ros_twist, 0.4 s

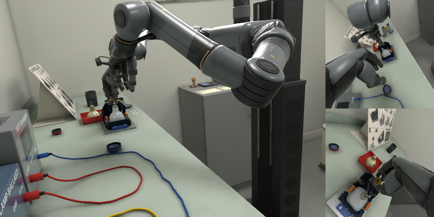R 573 -142 119, 0 0 -100, 31 -95 0, 18, tips 9 29 122, 25 66 125, 6 60 122, -13 40 62. L 535 112 193, 0 0 -100, -31 95 0, 31, tips 16 -23 124, 26 -70 125, 6 -71 125, -13 -41 66. Base. Camera 638 889 322, -25 -93 -26, -95 28 -10

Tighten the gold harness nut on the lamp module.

right_twist: {linear: {x: 0.001, y: -0.002, z: 0.000}, angular: {x: 0.00, y: 0.00, z: 0.00}}
right_gripper: {position: 0.036}
right_thumb: {thumb_x: 0.014, thumb_y: -0.015, thumb_z: 0.003}
right_index: {index_x: 0.000, index_y: 0.010, index_z: -0.001}
right_middle: {middle_x: 0.000, middle_y: 0.031, middle_z: 0.006}
right_ring: {ring_x: 0.000, ring_y: 0.000, ring_z: 0.009}
left_twist: {linear: {x: -0.001, y: -0.002, z: 0.000}, angular: {x: 0.00, y: 0.00, z: 0.00}}
left_gripper: {position: 0.031}
left_thumb: {thumb_x: 0.000, thumb_y: 0.000, thumb_z: 0.000}
left_index: {index_x: 0.000, index_y: 0.000, index_z: 0.000}
left_middle: {middle_x: 0.000, middle_y: 0.000, middle_z: 0.000}
left_ring: {ring_x: 0.000, ring_y: 0.000, ring_z: 0.000}
cmd_vel: {linear: {x: 0.000, y: 0.000}, angular: {z: 0.000}}
